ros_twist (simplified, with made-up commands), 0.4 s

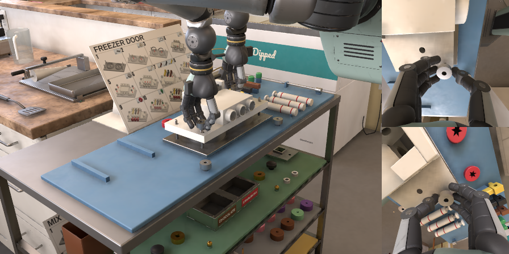R 540 -150 104, 4 -3 -100, 87 -48 5, 24, tips 0 -21 145, 23 15 146, 0 21 147, -23 15 146. L 442 139 104, 4 -3 -100, -99 13 -5, 24, tips 0 20 144, 23 -18 145, 0 -22 146, -23 -18 145. Base. Camera -231 930 566, 61 -67 -42, -75 -66 -4

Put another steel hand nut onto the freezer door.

right_twist: {linear: {x: 0.002, y: -0.002, z: -0.012}, angular: {x: 0.00, y: 0.00, z: 0.00}}
right_gripper: {position: 0.009}
right_thumb: {thumb_x: 0.000, thumb_y: 0.000, thumb_z: 0.000}
right_index: {index_x: 0.000, index_y: 0.000, index_z: 0.000}
right_middle: {middle_x: 0.000, middle_y: 0.000, middle_z: 0.000}
right_ring: {ring_x: 0.000, ring_y: 0.000, ring_z: 0.000}
left_twist: {linear: {x: 0.001, y: 0.001, z: -0.011}, angular: {x: 0.00, y: 0.00, z: 0.00}}
left_gripper: {position: 0.009}
left_thumb: {thumb_x: 0.000, thumb_y: 0.001, thumb_z: 0.003}
left_index: {index_x: 0.000, index_y: 0.000, index_z: 0.000}
left_middle: {middle_x: 0.000, middle_y: 0.003, middle_z: -0.003}
left_ring: {ring_x: 0.000, ring_y: 0.000, ring_z: 0.000}
cmd_vel: {linear: {x: 0.000, y: 0.000}, angular: {z: 0.000}}
